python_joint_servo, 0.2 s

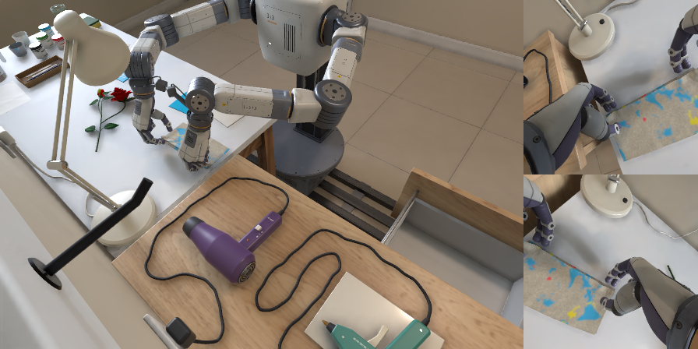R joints 88 21 -77 70 -104 85 -132, 650 -72 782, -35 10 -93, 94 4 -34, 31, tips 15 24 124, 24 69 125, 6 70 125, -10 40 66, -21 39 59. L joints 86 25 -73 75 73 -88 53, 644 98 781, -33 -14 -93, -94 -4 34, 30, tips 15 -24 125, 24 -69 126, 6 -70 125, -10 -40 66, -21 -39 60. Torso joints 441. Base. Camera 955 670 1445, -43 -45 -78, -65 76 -8
right.servo_j([1.540, 0.375, -1.336, 1.226, -1.817, 1.490, -2.301])
right.gripper.move(0.031)
right.move_thumb(0.015, 0.024, 0.124)
right.move_index(0.024, 0.069, 0.125)
right.move_middle(0.006, 0.070, 0.125)
right.move_ring(-0.010, 0.040, 0.066)
right.move_little(-0.021, 0.039, 0.059)
left.servo_j([1.499, 0.441, -1.276, 1.301, 1.270, -1.537, 0.923])
left.gripper.move(0.030)
left.move_thumb(0.015, -0.024, 0.125)
left.move_index(0.024, -0.069, 0.126)
left.move_middle(0.006, -0.070, 0.125)
left.move_ring(-0.010, -0.040, 0.066)
left.move_little(-0.021, -0.039, 0.060)
torso.move(0.441)
base.move(0.000, 0.000, 0.000)

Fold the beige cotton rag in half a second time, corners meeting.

right.servo_j([1.562, 0.369, -1.328, 1.215, -1.804, 1.511, -2.306])
right.move_middle(0.006, 0.070, 0.126)
left.servo_j([1.521, 0.435, -1.265, 1.292, 1.281, -1.561, 0.918])
left.move_middle(0.006, -0.070, 0.126)
left.move_ring(-0.010, -0.041, 0.066)
